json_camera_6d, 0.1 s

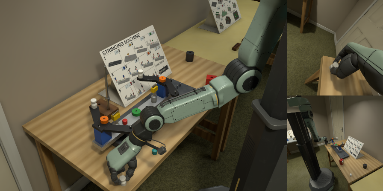R -75 307 1043, 0 80 59, -90 26 -36, 3, tips 19 41 148, 21 73 150, 8 54 76, -14 51 67. Base. Camera 895, 1 -81 -59
{"arm": {"position": [-0.075, 0.307, 1.043], "rotation": [0.445, 0.533, -0.720, -0.895, 0.262, -0.360], "gripper": 0.003, "thumb": [0.019, 0.041, 0.148], "index": [0.021, 0.073, 0.150], "middle": [0.008, 0.054, 0.076], "ring": [-0.014, 0.051, 0.067]}, "base": [0.000, 0.000, 0.000]}

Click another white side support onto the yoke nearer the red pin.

{"arm": {"position": [-0.075, 0.304, 1.041], "rotation": [0.445, 0.533, -0.720, -0.895, 0.262, -0.360], "gripper": 0.000, "thumb": [0.022, 0.064, 0.139], "index": [0.025, 0.050, 0.141], "middle": [0.008, 0.054, 0.076], "ring": [-0.014, 0.051, 0.068]}, "base": [0.000, 0.000, 0.001]}
